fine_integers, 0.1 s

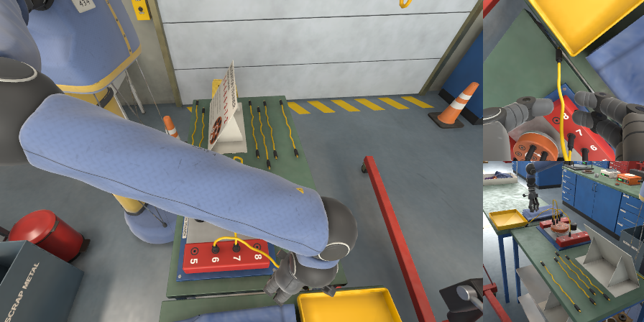R 871 -584 141, -6 22 -97, -48 -86 -17, 27, tips 0 -26 158, 15 25 160, -15 24 160. Base. Camera 793 -788 808, -13 65 -75, 98 18 -1
87121,-58428,14134,-28479,7230,1592,2746,0,-2573,15843,1517,2450,16010,-1517,2396,16006,0,0,0

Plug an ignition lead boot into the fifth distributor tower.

90300,-57763,11900,-30566,4408,1167,2751,0,-2656,15873,1517,2511,15983,-1517,2440,16009,6,6,2
